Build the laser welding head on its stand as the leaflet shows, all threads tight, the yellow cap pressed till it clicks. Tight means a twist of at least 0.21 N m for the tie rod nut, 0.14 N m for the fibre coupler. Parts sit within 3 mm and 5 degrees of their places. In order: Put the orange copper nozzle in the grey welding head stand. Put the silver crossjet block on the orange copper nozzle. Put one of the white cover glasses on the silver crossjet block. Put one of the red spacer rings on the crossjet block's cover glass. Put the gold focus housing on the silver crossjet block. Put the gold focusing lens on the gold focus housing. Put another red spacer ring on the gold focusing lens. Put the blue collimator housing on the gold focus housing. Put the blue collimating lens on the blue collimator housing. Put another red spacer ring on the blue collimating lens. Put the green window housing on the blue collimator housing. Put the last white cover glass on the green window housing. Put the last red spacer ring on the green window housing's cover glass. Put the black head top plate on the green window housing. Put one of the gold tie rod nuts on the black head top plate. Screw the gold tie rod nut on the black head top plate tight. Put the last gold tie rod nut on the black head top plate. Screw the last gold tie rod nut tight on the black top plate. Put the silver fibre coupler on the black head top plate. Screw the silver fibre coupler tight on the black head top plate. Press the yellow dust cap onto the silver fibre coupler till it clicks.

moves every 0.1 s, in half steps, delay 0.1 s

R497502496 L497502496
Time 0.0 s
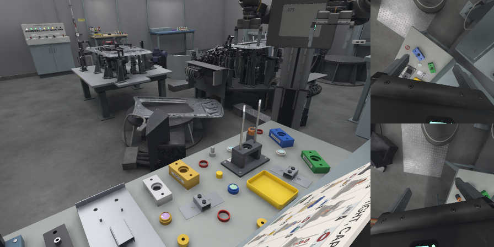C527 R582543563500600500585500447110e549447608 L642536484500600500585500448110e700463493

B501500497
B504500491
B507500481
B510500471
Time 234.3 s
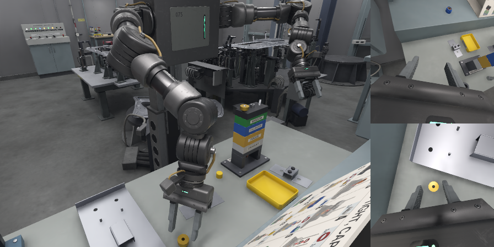C527 R496623341484593466409500542050e470523398 L625580461509570429401500487066e647507566

R500540498
R500532500
R500520502
hold
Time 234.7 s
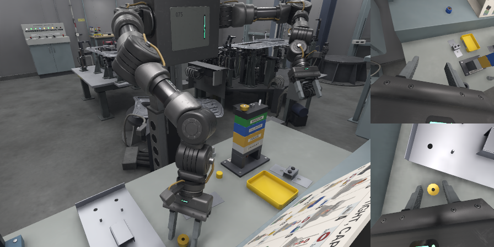C527 R496630340485593466409500541050e472528399 L626580461509570429401500487066e647507566

R501502504
R501500504500500500469
hold
hold
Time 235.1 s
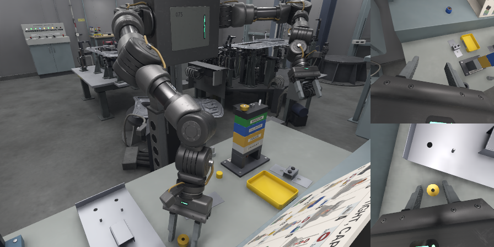C527 R496630340485593466409500541047e473529399 L625580461509570429401500487066e647507566

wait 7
R501500504
hold
hold
R501484504
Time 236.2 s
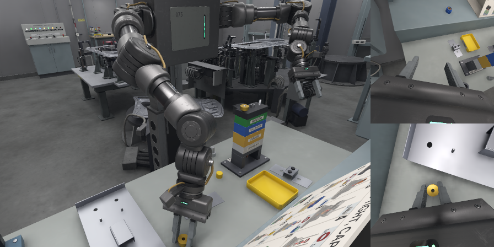C527 R496630340485593466409500541027e472529399 L626580461509570429401500487066e647507566

R504468507
R511456514500496500500
R516454519500490500500
R516464519500490500500
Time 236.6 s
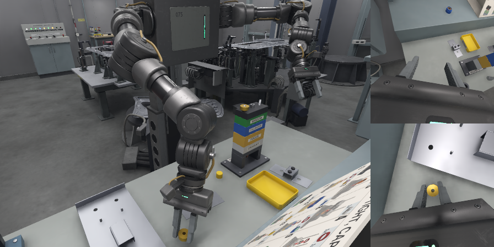C527 R497625342485593465408500539027e470524398 L626580461509570429401500487066e647507566

R514478518500492500500
R508490511
hold
R503500504
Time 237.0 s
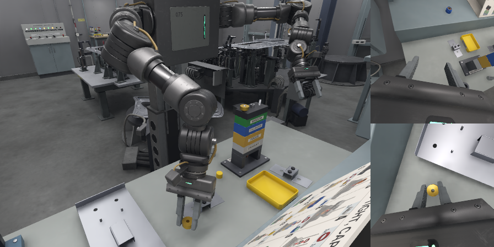C527 R499619344487593464406500534027e467519397 L626580461509570429401500487066e647507566

hold
R503496505
R515484511500494500500
R531468520500488500500
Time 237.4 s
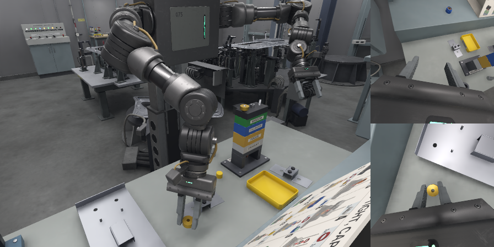C527 R500618345488593464406500534027e467519397 L626580461509570429401500487066e647507566

R549446531500480500500
R562428542500474502500
R569418547500470502500e498440498 Le499496474
R572416550502470500500e500440500
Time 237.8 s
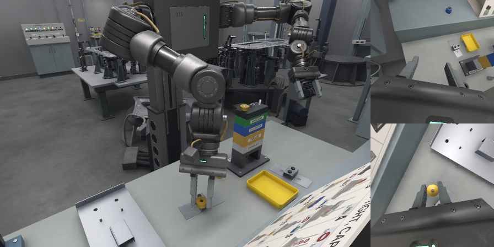C527 R510606352493593463402500518027e468511396 L625580461509570429401500487066e647507566

R572418550502470500500e498444502
R572420550500468500500e501448504
R572422552500468502500e506450507
R573424558500468500500e508450509
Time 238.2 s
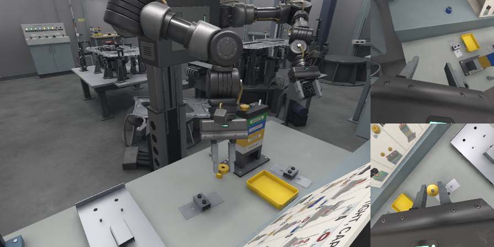C527 R525588362502593462400500495027e472498397 L626580461509570429401500487066e647507566

R575428568500466500500
R575432574500466500500
R572440581502466502500
R569450586502466502500
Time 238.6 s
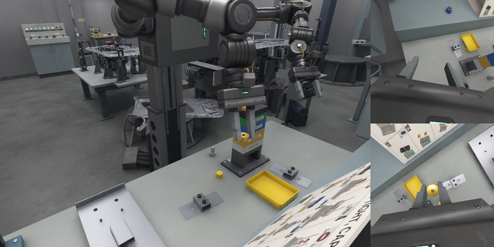C527 R540573376511593464404500471027e478487401 L626580461509570429401500487066e647507566

R566462592500466500500
R564470599500466500500
R559482606500466500500e517482513
R552492610500468500500e517484513
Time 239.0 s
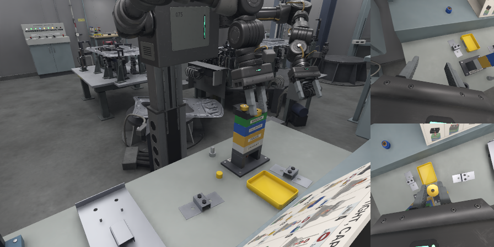C527 R553565396519593468414500448027e487481406 L626580461509570429401500487066e647507566

R548496613500468500500e519488514
R546498611502470500500e522490516
R542498602502472500500e519494514
R537498588500476500500
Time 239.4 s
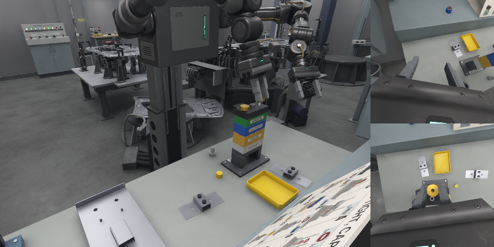C527 R562564419526593473428500430027e497478413 L626580461509570429401500487066e647507566

R527508560500484500500
R515518534500490500500
R507516515
R501508504
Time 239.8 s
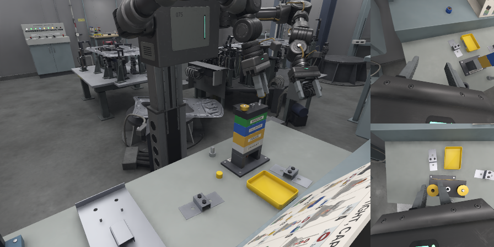C527 R567566431529593476436500423027e504478417 L626580461509570429401500487066e647507566

hold
hold
hold
hold
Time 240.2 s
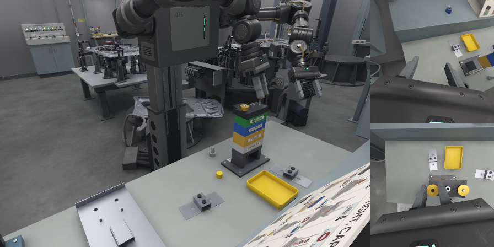C527 R566566430529593476437500423027e504479417 L625580461509570429401500487066e647507566

hold
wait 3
R504502501
hold
hold
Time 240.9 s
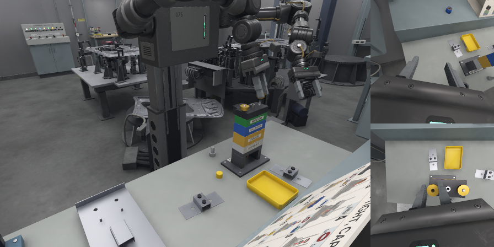C527 R566566430529593476436500423027e504479417 L626580461509570429401500487066e647507566

hold
R502506500
R504510499
R504514499
R502514502
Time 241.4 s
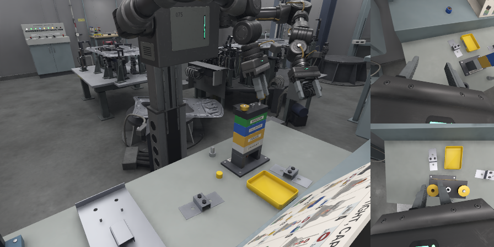C527 R567567430529593476436500423027e504480417 L625580461509570429401500487066e647507566

R502510502
R502512502
hold
hold
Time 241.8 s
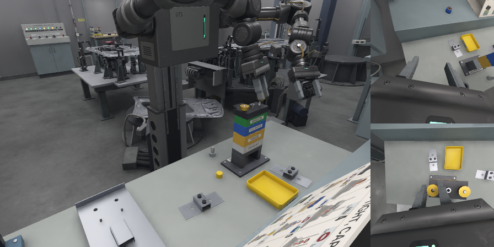C527 R567568430530592476436500423027e504480417 L625580461509570429401500487066e647507566

R500508502
R500504502
R500504502
R500502502
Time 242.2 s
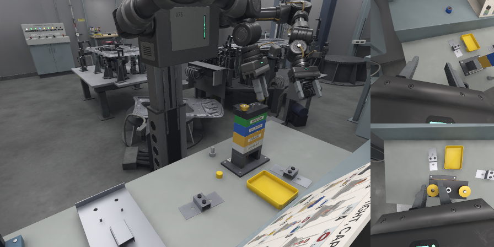C527 R566569430529593476436500423027e504481417 L626580461509570429401500487066e647507566

R500502500
hold
R504502499
hold
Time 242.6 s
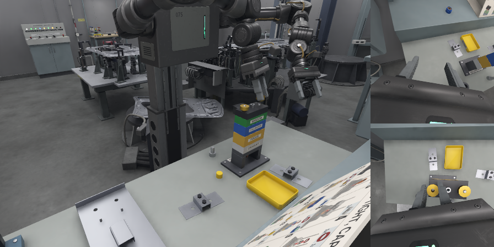C527 R566569430529593476436500423027e504481417 L626580461509570429401500487066e647507566

hold
R506502501
hold
R505502503
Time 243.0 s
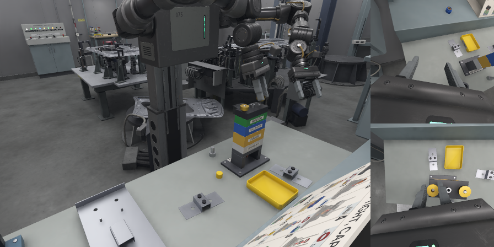C527 R567569430529593476436500423027e504481417 L625580461509570429401500487066e647507566

R503502504500500500500
hold
R500502502
R500500500
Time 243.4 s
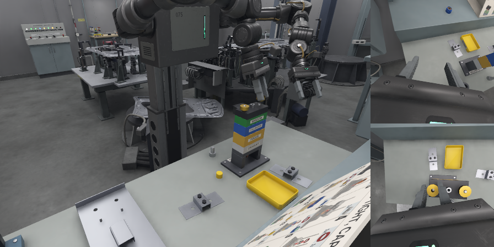C527 R567569430529593476436500423027e505481417 L626580461509570429401500487066e647507566

hold
R502502500
R504506501
R504508501
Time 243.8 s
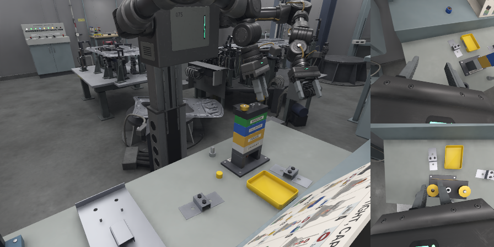C527 R566569430529593476436500423027e504481417 L626580461509570429401500487066e647507566

hold
R502504500
hold
hold
R502508502
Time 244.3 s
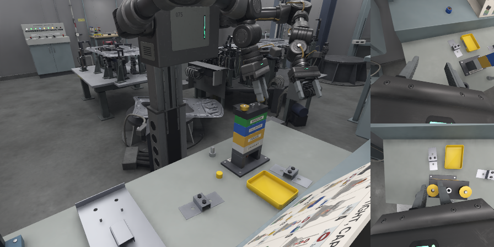C527 R566570430529593476436500423027e505482417 L626580461509570429401500487066e647507566

R502512502
R502512502
R502510502500500500514
R502506502500500500511
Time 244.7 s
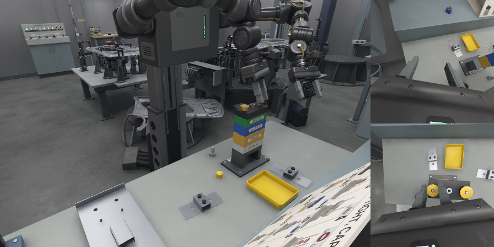C527 R566571430529593476436500423028e505483417 L626580461509570429401500487066e647507566

hold
hold
R504500501
R504484501
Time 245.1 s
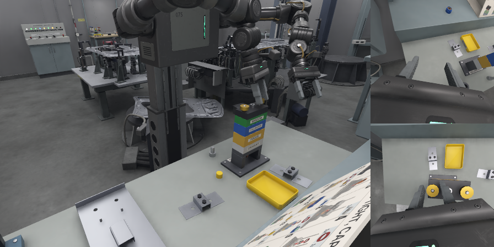C527 R566572430529593476436500423038e505483416 L626580461509570429401500487066e647507566

R503468504500496502500
R503470504501482504500
R503484504503466505500
R503496505506446509500
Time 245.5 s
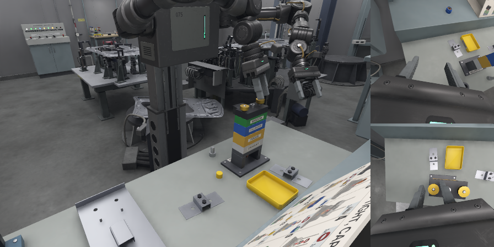C527 R567566430529593479443500418038e502480416 L626580461509570429401500487066e647507566

R501502506507428515500e450500467
R502504508506416517500
R502502508502408518500
R500500508498406519500
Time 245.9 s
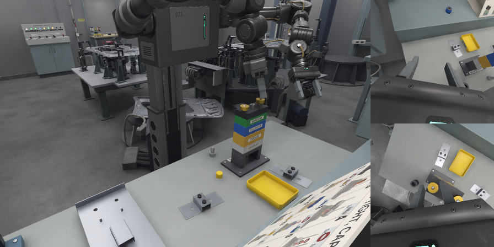C527 R566566431526596496485500401038e499479414 L625580461509570429401500487066e647507566

R499500506496406519500e500476510
R496502503493408518500
R498502500491406516500
R498502498487408515500
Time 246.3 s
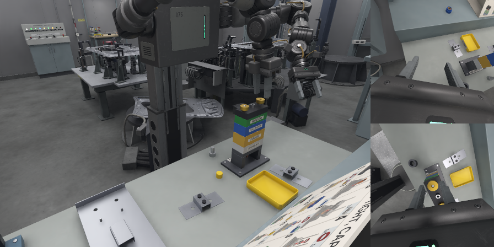C527 R565566432512599506551500414038e503475418 L626580461509570429401500487066e647507566

R500502498486412511500
R500508500489426508500
R502512500493438504500
R502516500496446501500
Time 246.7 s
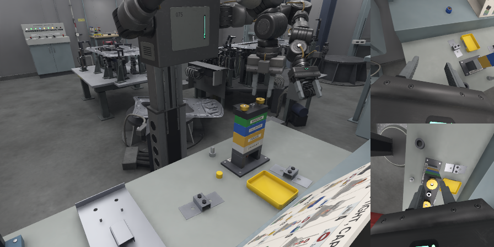C527 R565567432500600501592500460038e511471427 L626580461509570429401500487066e647507566

R502516498500452500500
R502516500500454500500
R502516502500454500500
R505514503500458500500
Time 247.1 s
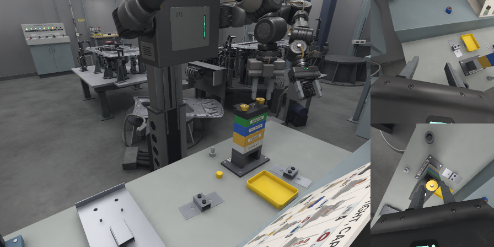C527 R565570431500600500600500496038e512471429 L625580461509570429401500487066e647507566

R502514502500464500500
R502510500500478500500
R502504500500492500500
hold
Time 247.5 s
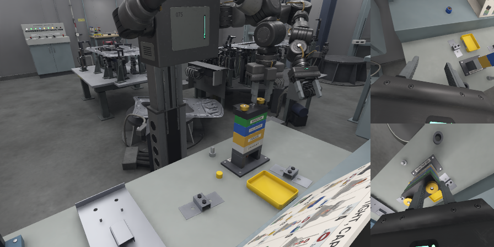C527 R565572432500600500598500521038e513471429 L626580461509570429401500487066e647507566

hold
hold
R502502502498500500478
hold
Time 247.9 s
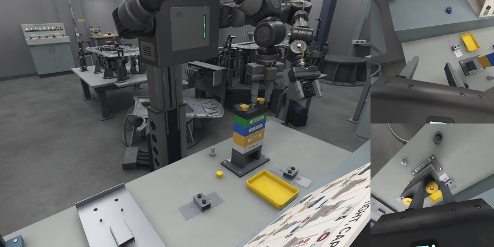C527 R565572432500600500598500522038e513471429 L626580461509570429401500487066e647507566

hold
hold
hold
hold
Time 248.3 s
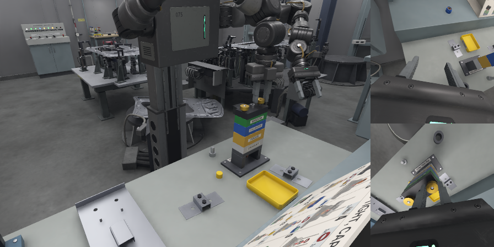C527 R565572432500600500598500522028e513470430 L625580461509570429401500487066e647507566

R504504501500526500500
R504506499500572500500
R504508499500608500500e476520464
R504508499500622500500e476522464
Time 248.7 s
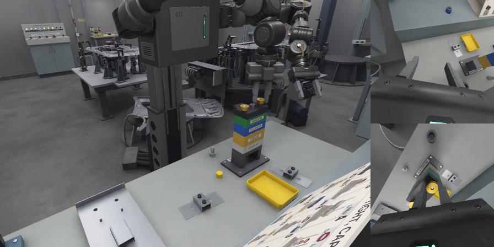C527 R565572432500600500598500478027e513473428 L625580461509570429401500487066e647507566

R504508499500624500500
R504508499500622500500
R504508499500624500500
R504508501500624500500
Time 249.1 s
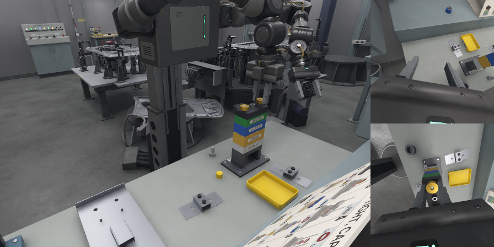C527 R565572432500600500554500416027e512477425 L625580461509570429401500487066e647507566

R504508501500624500500
R504508499500622500500
R504508499500624500500e477508476
R504508501500624500500e477500480
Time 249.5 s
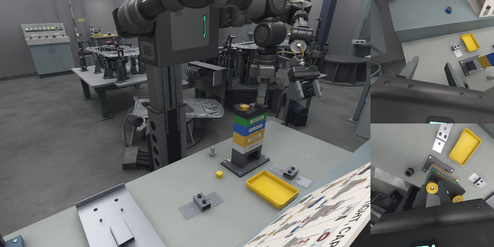C527 R565572432500600500468500405027e511483422 L625580461509570429401500487066e647507566

R504508499498622500500e477500480
R504508499500624500500e477500480
R504508499500624500500e477502480
R504508499500624500500e477502480
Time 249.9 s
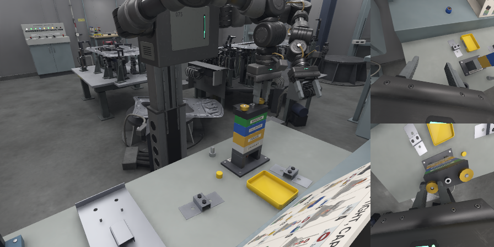C527 R565572432500600500406500465027e511483422 L625580461509570429401500487066e647507566

R504508499500624500500e477504478
R504508499500624500500e480500482
R504506499500624500500e479504480
R504506499500624500500e477500480
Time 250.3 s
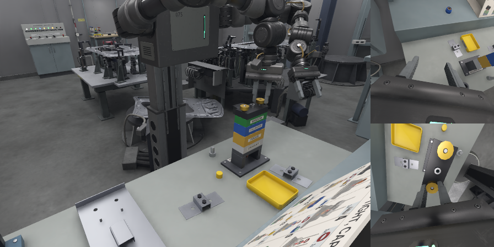C527 R565572432500600500414500550027e511483422 L625580461509570429401500487066e647507566

R504506499500624500500e477504478
R504506499500624500500e477504478
R504504499500624500500e477500480
R504504499500622500500e477500480
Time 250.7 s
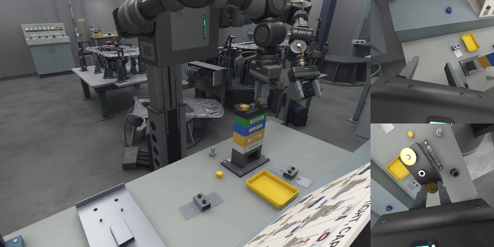C527 R565572432500600500486500599027e511483422 L625580461509570429401500487066e647507566

R504504499500600500500
R504504499500556500500
R504504499500522500500
hold
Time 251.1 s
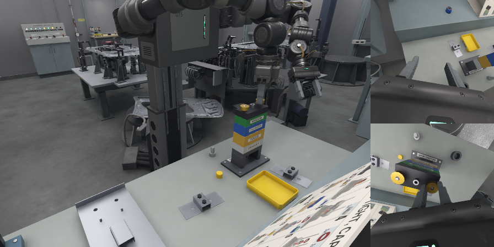C527 R565572432500600500543500590027e511484421 L625580461509570429401500487066e647507566

R504504499500502500500
hold
hold
R504504499500500500514
R504504499500500500511
